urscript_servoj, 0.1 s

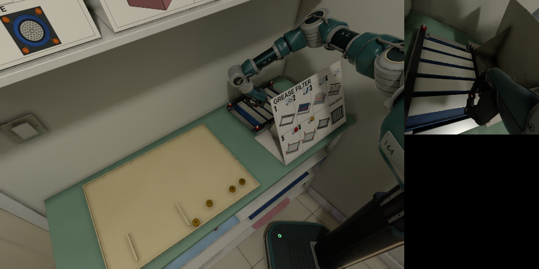R joints 62 79 -95 84 -91 94 2, 302 -512 929, -1 0 -100, -100 -8 1, 5, tips 18 32 107, 18 60 108, 6 45 65, -10 42 58, -22 41 52. Torso joints 843. Base. Camera 479 275 1649, 8 -65 -76, -100 -5 -7
servoj([1.0742, 1.3726, -1.6501, 1.4646, -1.5947, 1.6484, 0.0286])
rq_move(242)
set_thumb([0.018, 0.032, 0.107])
set_index([0.018, 0.060, 0.108])
set_middle([0.006, 0.045, 0.065])
set_ring([-0.010, 0.042, 0.058])
set_little([-0.022, 0.041, 0.052])
set_torso([0.843])
set_base([0.000, 0.000, 0.0000])

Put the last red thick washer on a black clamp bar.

servoj([1.0321, 1.4698, -1.6541, 1.4872, -1.5546, 1.6003, 0.0265])
rq_move(255)
set_thumb([0.017, 0.034, 0.105])
set_index([0.019, 0.055, 0.105])
set_ring([-0.011, 0.042, 0.058])
set_little([-0.021, 0.040, 0.052])
set_base([0.000, 0.000, -0.0001])
